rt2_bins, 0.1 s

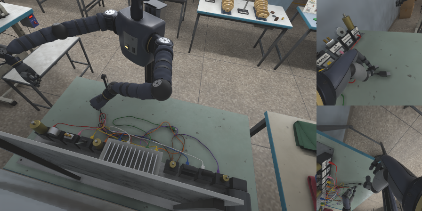R 656 -242 154, -24 91 -34, 9 -33 -94, 10, tips 18 29 107, 18 65 108, 6 43 74, -10 41 66, -22 40 59. L 490 52 48, -3 -35 -94, -97 24 -6, 1, tips 16 -35 124, 16 -56 125, 6 -45 63, -10 -42 56, -22 -41 51. Base. Camera 684 677 862, -46 -34 -82, -65 76 5

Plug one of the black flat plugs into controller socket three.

0 128 128 128 128 128 128 227 128 128 128 128 128 128 128 128 128 128 128 128 128 128 128 126 129 129 128 126 123 255 128 128 128 128 128 128 128 128 128 128 128 128 128 128 128 128 128 128
